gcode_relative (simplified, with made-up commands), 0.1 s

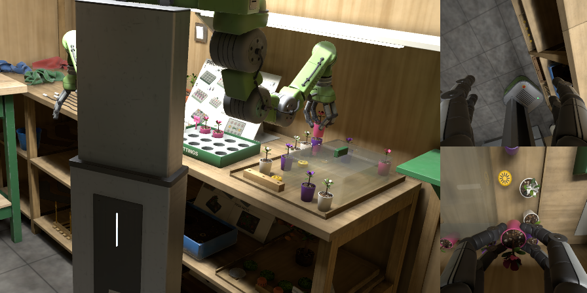R 587 -375 986, 12 -5 -99, 44 90 0, 20, tips 19 -18 145, 18 18 146, -18 18 145, -18 -18 145. L 332 460 948, 0 0 -100, 64 -77 0, 126, tips 18 74 147, 18 -74 147, -18 -74 147, -18 74 147. Base. Camera -1144 -560 1473, 90 29 -33, 33 -94 8

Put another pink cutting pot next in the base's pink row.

T1 G91 G1 X-0.9 Y19.9 Z-0.7 A0.0 B0.0 C0.0 S5.2
